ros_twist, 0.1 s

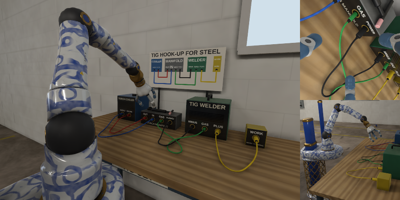R 633 22 1062, 60 -16 -78, 16 -94 31, 91, tips 0 -53 146, 47 27 146, -46 27 147. Base. Camera -198 -313 1216, 92 37 -15, 38 -93 2

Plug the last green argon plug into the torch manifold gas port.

twist: {linear: {x: -0.074, y: 0.013, z: 0.048}, angular: {x: 0.00, y: 0.00, z: 0.00}}
gripper: {position: 0.091}
thumb: {thumb_x: 0.000, thumb_y: 0.000, thumb_z: 0.000}
index: {index_x: 0.000, index_y: 0.000, index_z: 0.000}
middle: {middle_x: 0.000, middle_y: 0.000, middle_z: 0.000}
cmd_vel: {linear: {x: 0.000, y: 0.000}, angular: {z: 0.00}}
